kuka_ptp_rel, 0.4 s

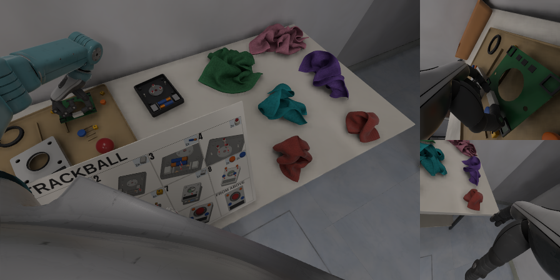R joints -7 53 26 130 54 -84 18, 392 -410 189, 0 0 -100, 100 0 0, 96, tips 15 -12 123, 21 106 124, 4 106 125. L joints 59 54 -69 50 59 -112 130, 347 574 39, -29 -15 -95, 78 -62 -13, 16, tips 17 -24 107, 19 -67 108, 7 -44 64. Torso joints 331. Base. Head 20 60. Camera 122 23 570, 47 17 -87, 34 -94 0

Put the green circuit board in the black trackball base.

L: PTP_REL {A1 1.18, A2 3.60, A3 -2.67, A4 17.49, A5 -6.63, A6 1.03, A7 -5.88}
L: GRIP(1.3)
L: SET_middle({middle_x 0.0, middle_y -1.0, middle_z -1.5})
